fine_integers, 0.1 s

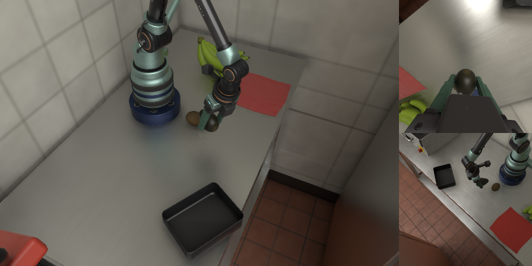R 243 -78 101, -30 10 -95, -54 -84 8, 49. Camera 501 -679 759, -30 61 -73, 90 44 0
24323,-7839,10073,-29648,8906,4965,4932

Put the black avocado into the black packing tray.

26412,-11301,9873,-28854,10947,4938,4317
